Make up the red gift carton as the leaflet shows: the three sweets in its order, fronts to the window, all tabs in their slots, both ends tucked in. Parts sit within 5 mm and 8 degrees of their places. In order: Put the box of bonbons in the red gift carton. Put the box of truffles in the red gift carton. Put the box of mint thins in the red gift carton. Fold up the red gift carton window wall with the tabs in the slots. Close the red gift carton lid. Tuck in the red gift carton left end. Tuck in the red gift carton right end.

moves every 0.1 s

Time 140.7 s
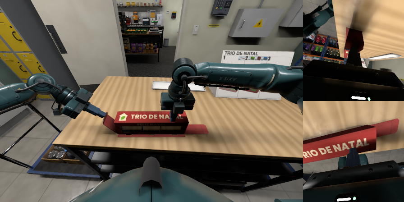C541 R523587318502600501600498501000e597534301 L451587322567574501499499600000e371545259 E500541

L504504500
R498506500499500500500 L504504500
L504504501
L504504501
L504503501
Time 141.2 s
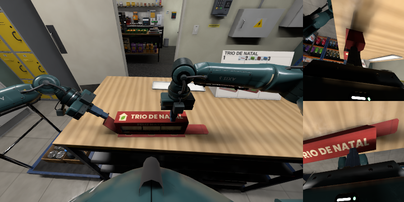C541 R523587318502600501600498501000e597534302 L453588322566575501499499600000e371546261 E500541

L504502501
L505502501500500499500
L505502501500500498500
L505501501500500497500
L505500501500500496500
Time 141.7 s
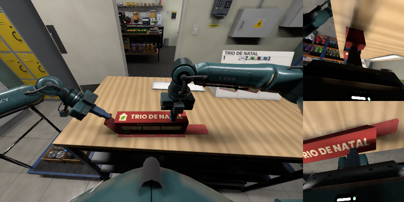C541 R523587318502600501600498501000e596534302 L456589322567574501499499600000e372547262 E500541

L505500501500500496500
L503500501
L502500501500500499500
hold
hold
